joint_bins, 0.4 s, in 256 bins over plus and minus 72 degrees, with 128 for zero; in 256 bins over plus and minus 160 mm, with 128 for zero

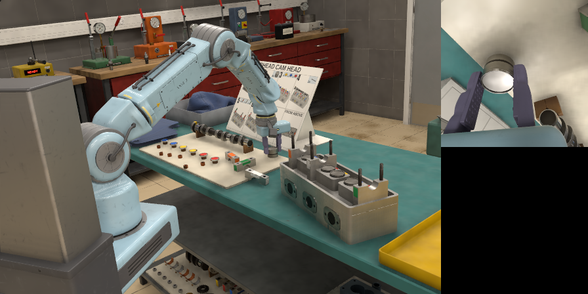R joints 25 60 14 73 -32 58 -64, 667 -188 37, 0 0 -100, -67 74 0, 34. Torso joints 505. Base. Camera -688 -627 535, 87 39 -32, 38 -92 -9

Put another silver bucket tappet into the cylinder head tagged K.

128 122 128 128 128 134 125 0 128 128 128 128
